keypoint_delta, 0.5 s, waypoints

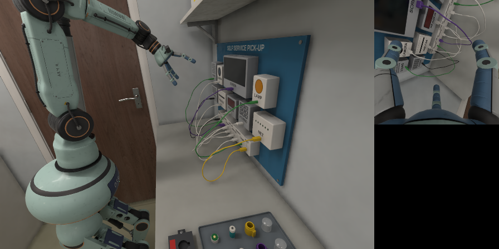R -39 119 860, 65 76 1, -76 65 2, 142, tips 0 -81 147, 72 41 147, -71 41 147. Base. Camera 539, -4 42 91, 100 9 0

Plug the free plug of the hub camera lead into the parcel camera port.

R474509414495501454498500492t500499499i500500500m500500500 B500500500
